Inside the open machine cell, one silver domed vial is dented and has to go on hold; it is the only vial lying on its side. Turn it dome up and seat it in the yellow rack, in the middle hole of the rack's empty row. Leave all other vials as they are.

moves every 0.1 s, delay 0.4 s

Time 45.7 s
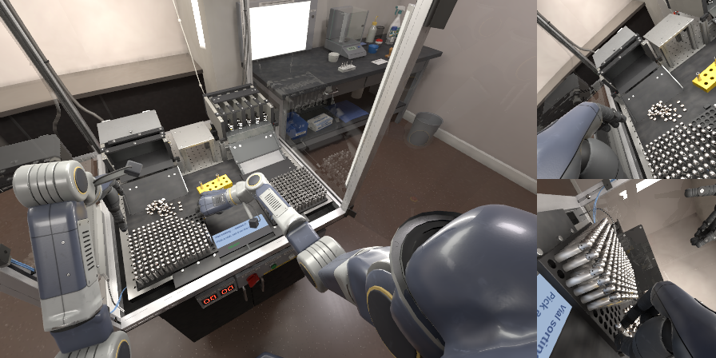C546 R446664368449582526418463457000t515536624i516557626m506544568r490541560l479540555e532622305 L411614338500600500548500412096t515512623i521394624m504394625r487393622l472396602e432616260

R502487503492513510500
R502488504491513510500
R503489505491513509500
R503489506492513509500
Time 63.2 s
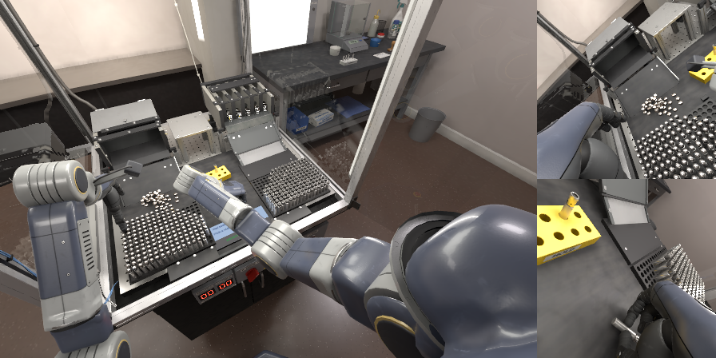C547 R473663372514598489566499575000t517535606i519555608m507543567r490541560l478541555e508611305 L411615334500600500548500412096t515512623i521394624m504394625r487393622l472396602e433617256

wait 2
Rt500501500i500499499
Rt500501500i500499500
Rt500498500i500502500
Rt500497501i500503500
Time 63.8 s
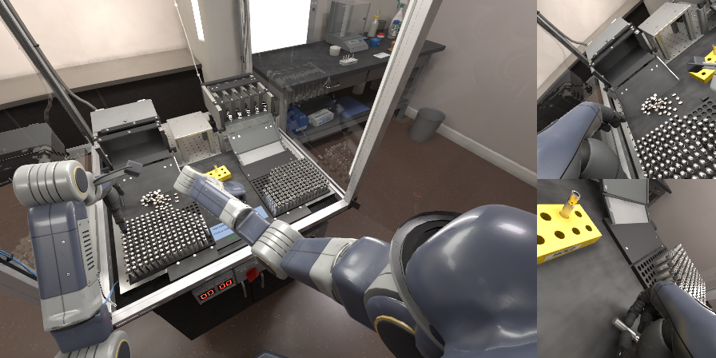C547 R473663372514598489566499575000t517535606i519555608m507543567r490541560l478541555e508611305 L411615334500600500548500412096t515512623i521394624m504394625r487393622l472396602e433617256

Rt500496500i499504500
Rt500493501i499509500m500500502r500500501l500500501
Rt500497500i498510500r500499503l501499503
Ri499508500m500500502r500498503l501498503
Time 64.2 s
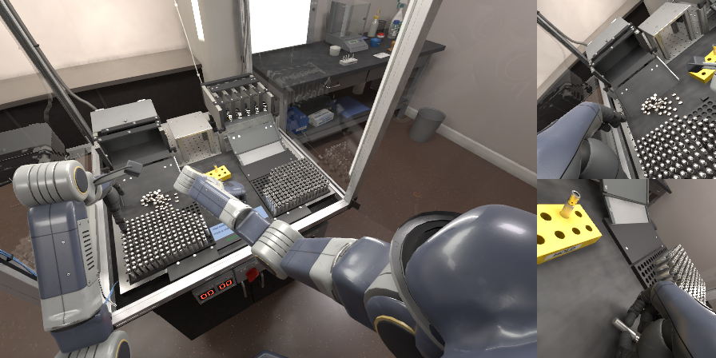C547 R473663372514598489566500575001t517534606i519556608m506543567r490541560l478541555e508611305 L411615334500600500548500412096t515512623i521394624m504394625r487393622l472396602e433617256

Ri499505500m500500505r500499503l501499503
Rr500500502
Ri500501500r500500502l500500502
Ri500499500
